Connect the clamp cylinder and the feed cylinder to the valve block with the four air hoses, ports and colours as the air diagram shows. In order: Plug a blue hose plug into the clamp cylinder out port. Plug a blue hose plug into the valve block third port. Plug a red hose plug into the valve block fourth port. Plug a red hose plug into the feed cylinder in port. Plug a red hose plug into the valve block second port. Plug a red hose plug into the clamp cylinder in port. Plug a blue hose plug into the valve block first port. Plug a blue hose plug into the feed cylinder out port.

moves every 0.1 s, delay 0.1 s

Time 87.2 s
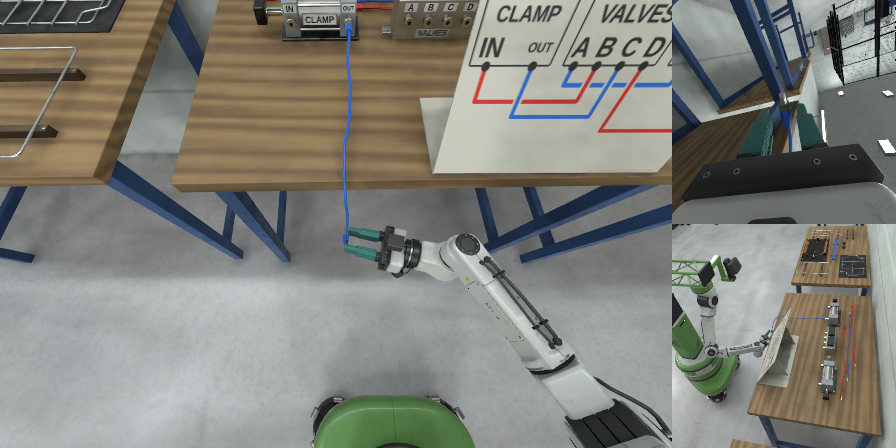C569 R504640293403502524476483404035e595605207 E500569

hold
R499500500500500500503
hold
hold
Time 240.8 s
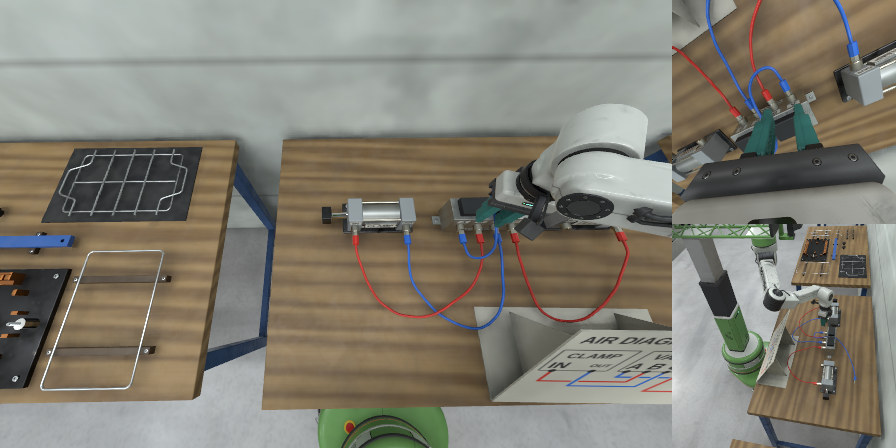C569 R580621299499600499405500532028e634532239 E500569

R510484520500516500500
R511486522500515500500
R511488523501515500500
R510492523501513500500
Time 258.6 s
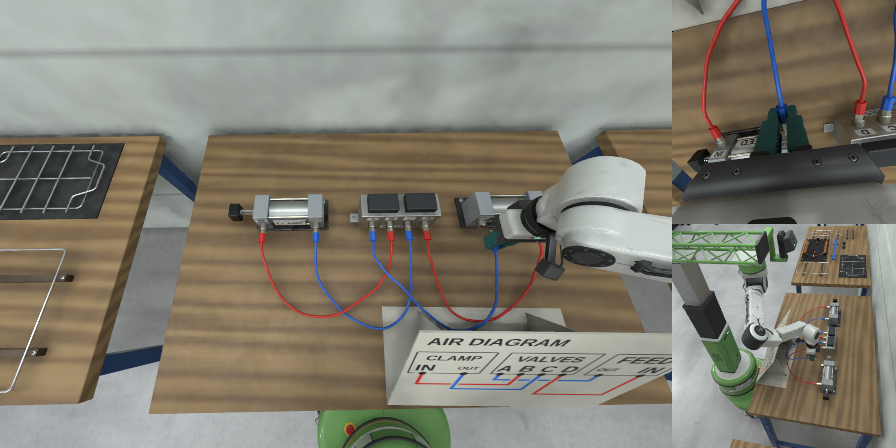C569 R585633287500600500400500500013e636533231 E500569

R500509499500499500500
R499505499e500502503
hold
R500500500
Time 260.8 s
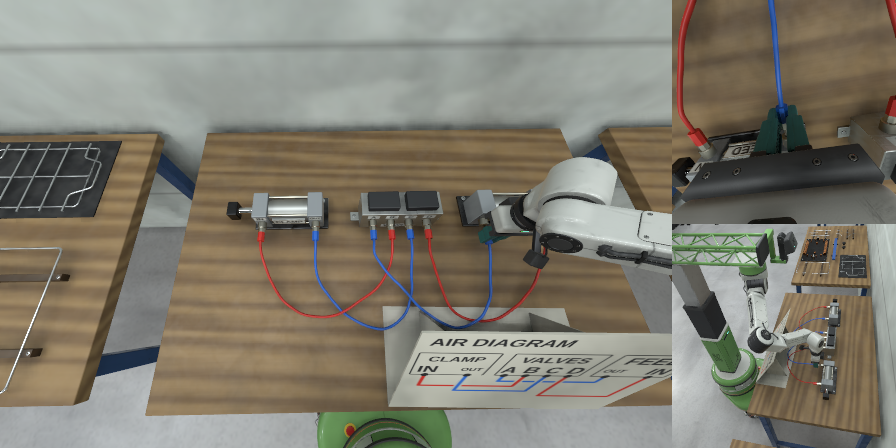C569 R589641293499600500400499499013e634537236 E500569

R500499503
R500500503
R500500503
R500499503
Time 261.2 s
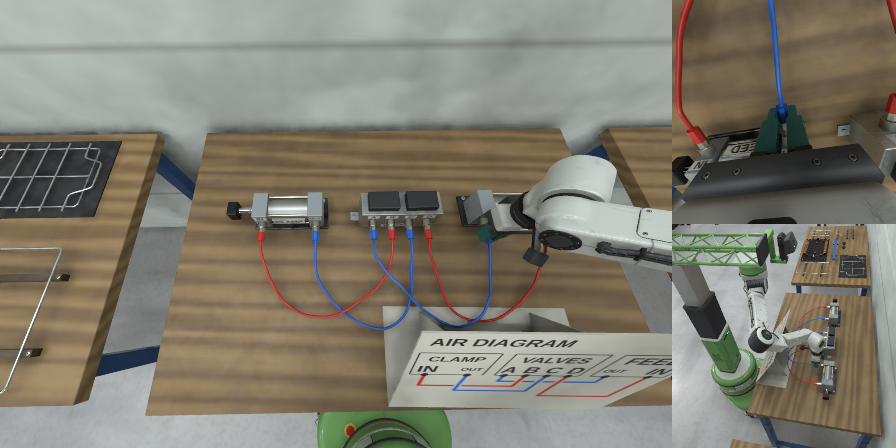C569 R589641294499600500400499499013e634537237 E500569

R500499503
hold
hold
hold
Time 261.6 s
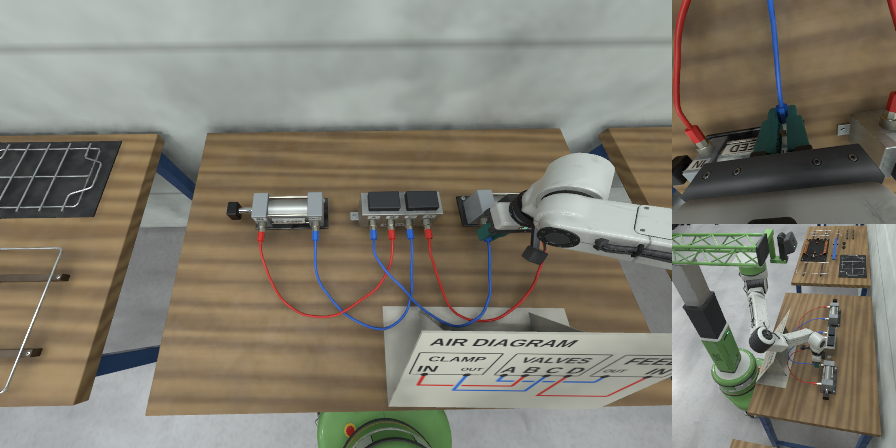C569 R589641295499600499400499499013e634537238 E500569

R501499503
R500500503
hold
R500499502
R500498502
hold
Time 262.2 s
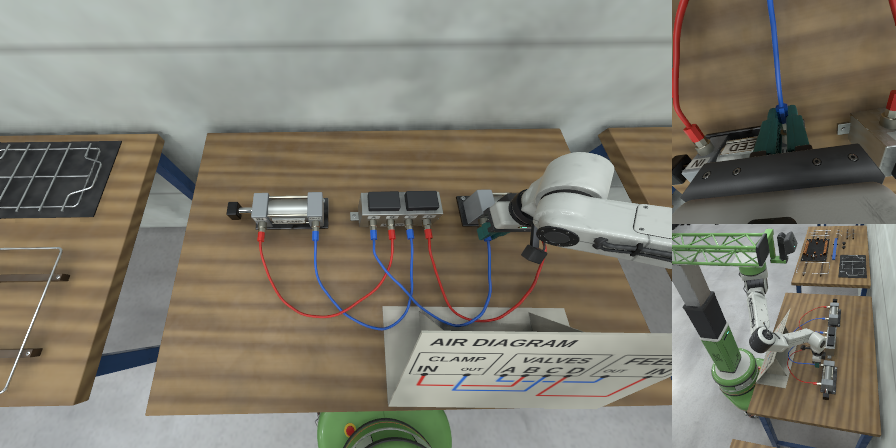C569 R589641295499600500400499499013e634537238 E500569

R500498503
R500499503
R500499504
hold
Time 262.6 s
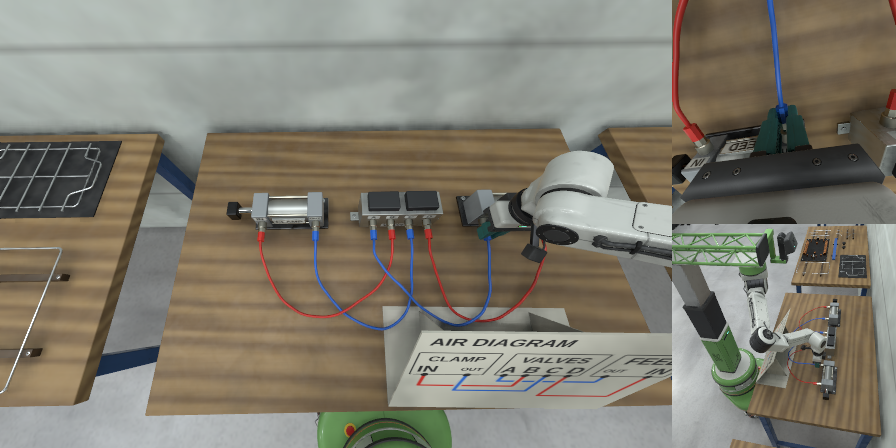C569 R589641296499600499400499499013e634537238 E500569

R500499504
R500499505
R500499506
R500499506
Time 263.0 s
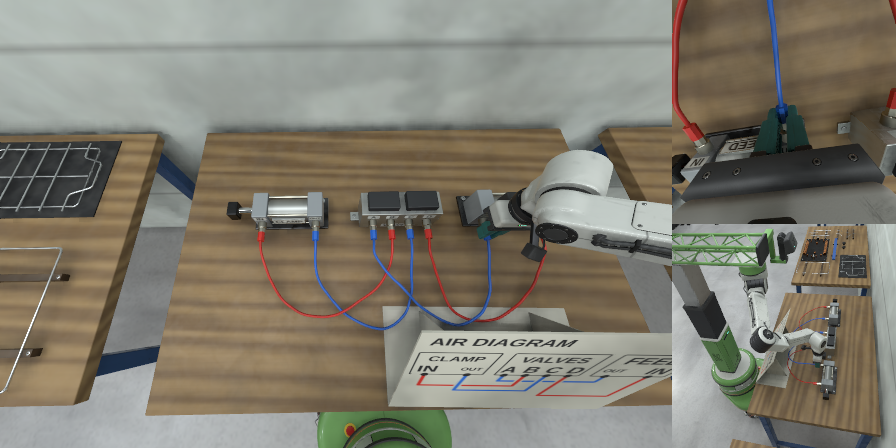C569 R589641296499600499400499499013e633537239 E500569

R500499507
R500499508
R500499509
hold
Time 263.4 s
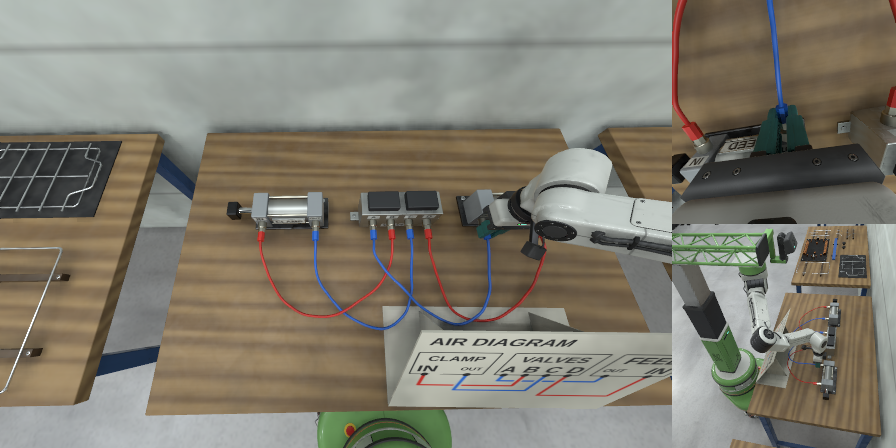C569 R589641297499600498400499499013e633537239 E500569

R500499507
R500499507
R500499508
R500499509
R500498510
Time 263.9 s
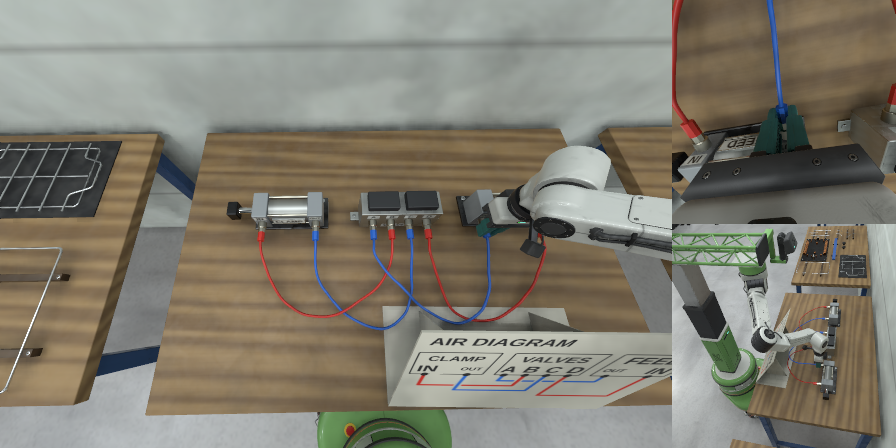C569 R589641298499600498400499499013e633537240 E500569

hold
hold
R500498511
R500500500500500500500
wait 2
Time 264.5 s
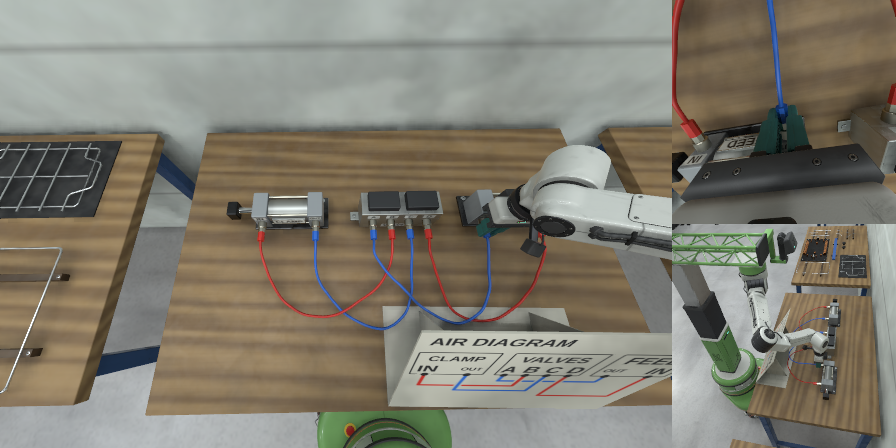C569 R589641297499600498400499499013e633537240 E500569

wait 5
R500500500
hold
R500500499
hold
hold
R499500498
hold
R500500498
hold
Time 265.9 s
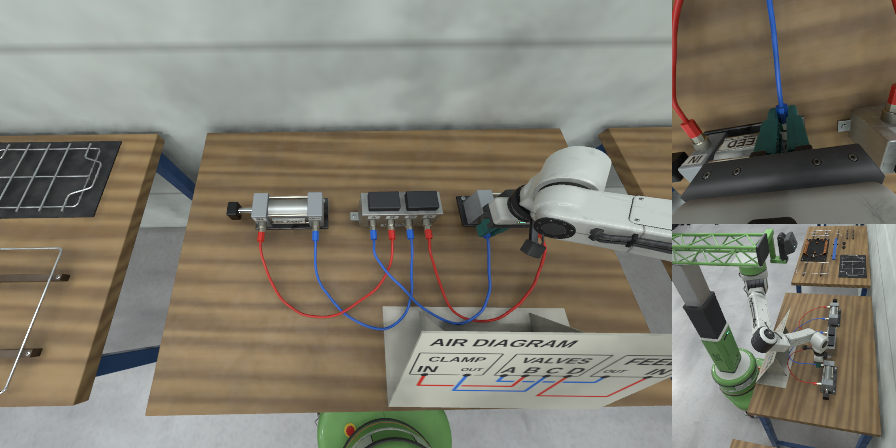C569 R589641297499600498400499499013e633537240 E500569

hold
hold
hold
hold
R500499500500500500500
hold
hold
hold
R500500500500500500515
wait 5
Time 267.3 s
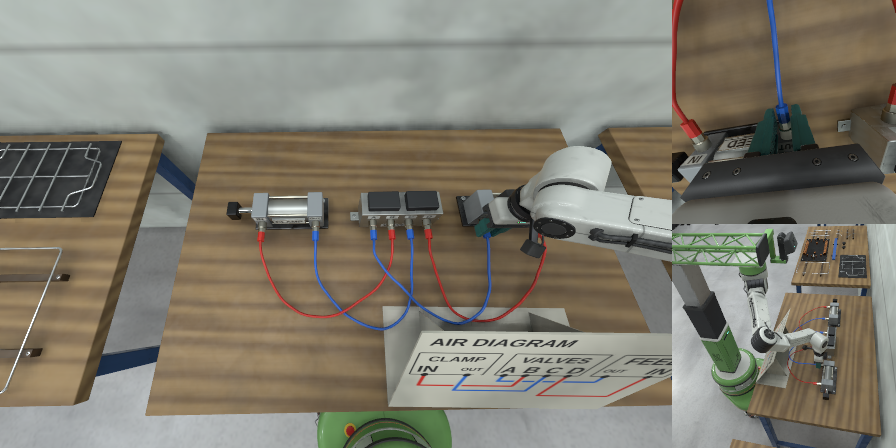C569 R589641297499600498400499499027e633537240 E500569

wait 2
R500496498
R500492496499500500500
R500484496
R500477497
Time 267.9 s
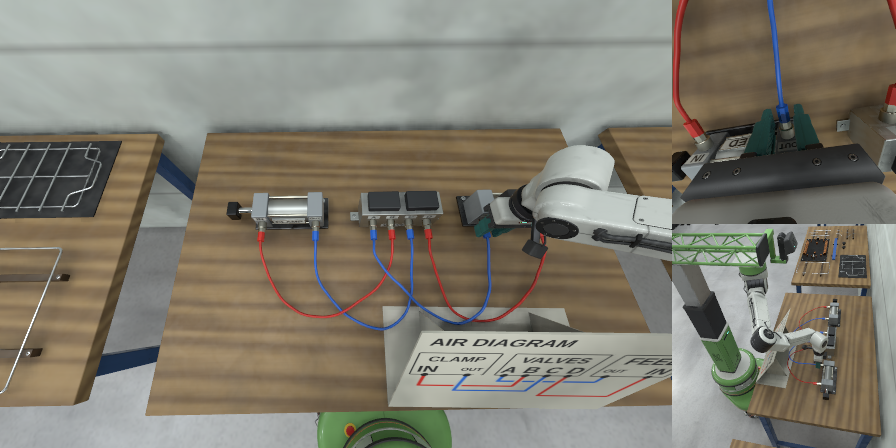C569 R589640297499600498400499499028e633536239 E500569

R500468499500499500500
R499461500500497500500e502469497
R499458500500494500500
R499458501501492500500
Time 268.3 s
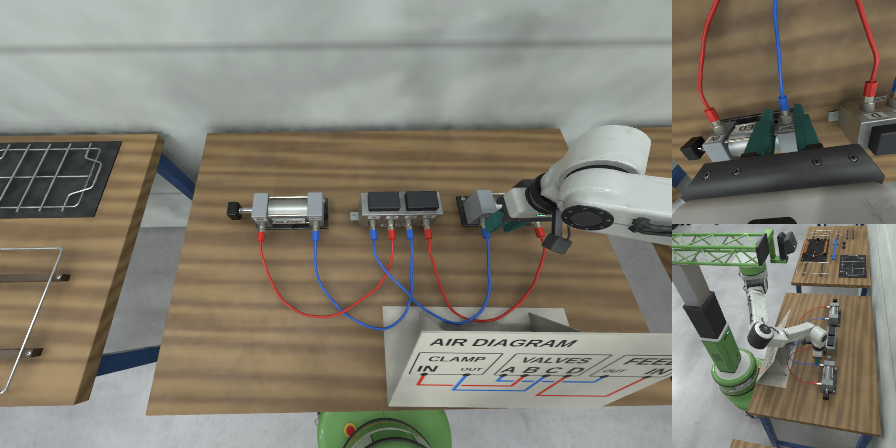C569 R589628296499600498400499497028e635528237 E500569

R497460502501491500500e498467497
R496460503500491500500
R494460504500490500500
R494458504500490501500
